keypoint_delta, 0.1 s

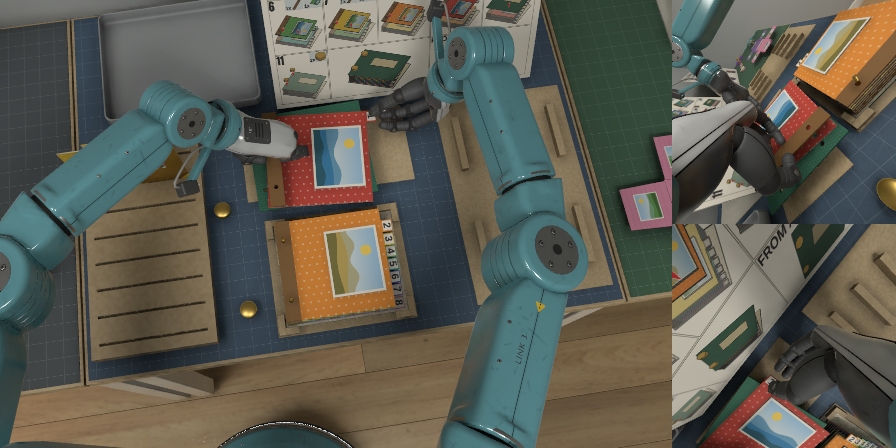R 74 940 472, -84 53 -4, 53 85 3, 15, tips 15 31 124, 21 62 125, 4 62 125. L -94 932 393, -2 99 14, -100 0 -9, 9, tips 18 -30 107, 18 -63 108, 7 -45 64. Base. Camera 979, 0 95 30, 100 0 0

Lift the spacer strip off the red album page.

R500500500503503500498495500t500500500i500500500m500500500 L500497497509500501491500499t500498498i500505498m500500500
